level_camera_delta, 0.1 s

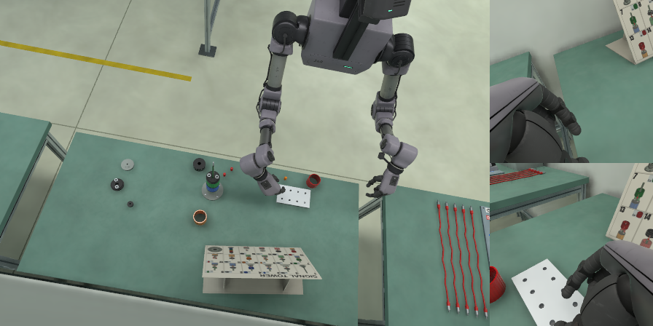R 293 1357 507, 48 81 33, 43 11 -89, 15, tips 15 26 124, 22 67 125, 5 44 75, -11 40 66, -27 38 59. L 677 1293 474, -30 95 5, 6 -4 100, 14, tips 15 -26 125, 22 -67 126, 5 -43 74, -11 -40 66, -27 -37 59. Base. Camera 1452, 9 91 41, 99 -10 0

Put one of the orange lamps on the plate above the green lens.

R510520526501500498499t500501500i500500500m500500500r500500500l500500500 L500500500500500500501t500500500i500500500m500500500r500500500l500500500 B500500500
